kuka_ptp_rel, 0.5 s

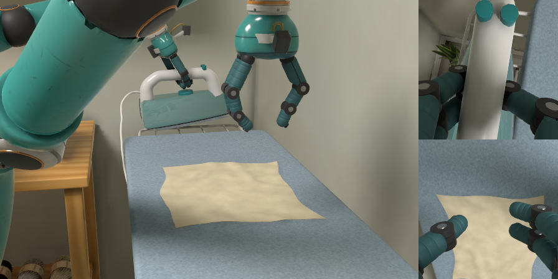R joints 79 139 -42 111 -52 96 53, 311 -477 1063, 0 0 -100, -71 71 0, 40, tips 0 -29 145, 12 28 146, -12 28 146. L joints 129 32 -80 45 -82 68 -84, 736 -18 1001, 40 -29 -87, -59 -81 0, 0, tips 0 4 143, 12 -7 146, -12 -1 143. Torso joints 376. Camera -306 -798 1245, 79 53 -30, 56 -83 0

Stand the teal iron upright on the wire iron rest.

R: GRIP(39.9)
L: PTP_REL {A1 -0.48, A2 -1.79, A3 0.39, A4 -3.56, A5 0.99, A6 1.55, A7 -3.58}
